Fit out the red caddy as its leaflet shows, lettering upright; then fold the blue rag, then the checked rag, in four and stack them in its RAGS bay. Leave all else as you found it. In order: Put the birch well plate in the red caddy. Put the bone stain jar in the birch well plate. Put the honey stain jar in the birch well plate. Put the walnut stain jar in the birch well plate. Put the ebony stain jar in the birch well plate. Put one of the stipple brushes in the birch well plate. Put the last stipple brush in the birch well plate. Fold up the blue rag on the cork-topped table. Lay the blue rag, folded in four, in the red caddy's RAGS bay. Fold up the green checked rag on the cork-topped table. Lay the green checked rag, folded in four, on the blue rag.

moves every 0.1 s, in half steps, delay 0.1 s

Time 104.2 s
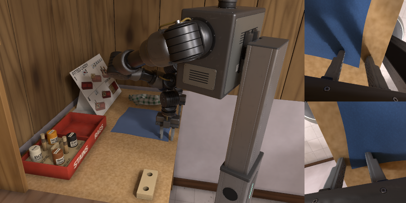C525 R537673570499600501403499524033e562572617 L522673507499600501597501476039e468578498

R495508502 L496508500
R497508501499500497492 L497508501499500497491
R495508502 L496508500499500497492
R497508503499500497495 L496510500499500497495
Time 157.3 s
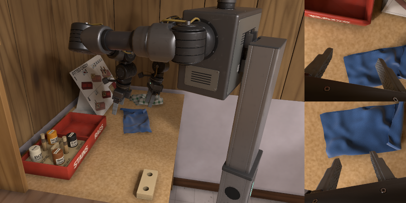C525 R498645545473596494477500597060e530552606 L460640519477596515525491596090e441546470

R515494461502498494500 L495492428486502510500
R510498478 L498496461e500482504
R503500493 Le502488505
hold
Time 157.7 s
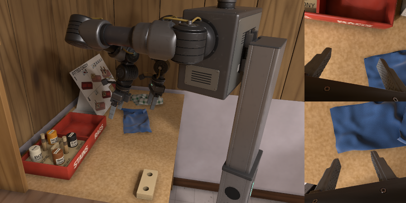C525 R501644537476597495477499597060e522551597 L459638506471595509527499596090e440540469

hold
hold
R497518484499492504500 L512522513500490494493
R494538472500480506503 L524544528499480485481
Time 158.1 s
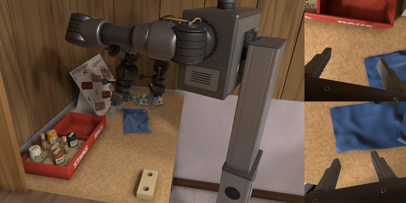C525 R501644537476597495476500597060e522551597 L460639506472596508526500597090e440539469

R491556462498472510500 L535564543500470477500
R490562460498468510497 L540572553502464473484
R493566461498472510500e512564490 L543578555502460471500
R494562466499476508500 L543576550502462471500
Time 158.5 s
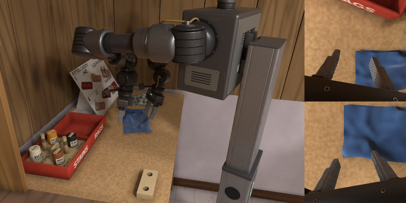C525 R499655529472595488458498591057e523563595 L467652516487599504503497600058e443550473

R496556477500484506500 L532570535501474479500
R497552486500490504500 L519564522502486488500
R498546493 L508558512
R499538497 L503548503503498499503e513530505
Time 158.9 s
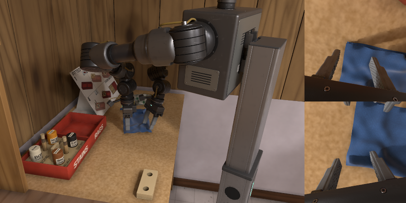C525 R498667525469594486448496586057e526573593 L473667523500600503486497599058e447564475

R500532500 L500538500
R502524501 L498528499500500500495
R503514499 L501516498
R498504499 L500500500
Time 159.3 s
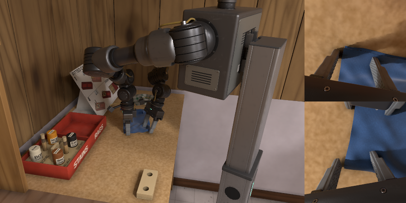C525 R498671525469594485448496586057e528578592 L473673523500600503486497599058e449569476

R497502501
L498500499
hold
L501500498
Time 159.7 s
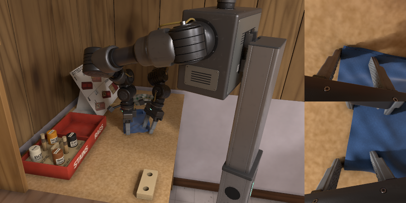C525 R498672525469594485448497586057e528578592 L472673523500600503486497599056e449569476

L501502498
R500504500 L501504498
R500506500 L501506498
R502508501 L501508498
